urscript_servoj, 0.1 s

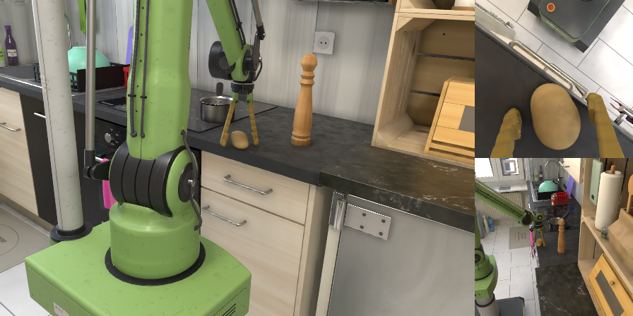R joints -16 7 133 0 90 -32, 525 140 916, -1 0 -100, -75 66 0, 86. Torso joints 172. Camera -431 -527 1312, 76 54 -36, 59 -81 5
servoj([-0.2862, 0.1269, 2.3252, -0.0045, 1.5650, -0.5626])
rq_move(27)
set_torso([0.172])

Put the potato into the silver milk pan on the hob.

servoj([-0.2870, 0.1271, 2.3231, -0.0041, 1.5660, -0.5619])
rq_move(133)
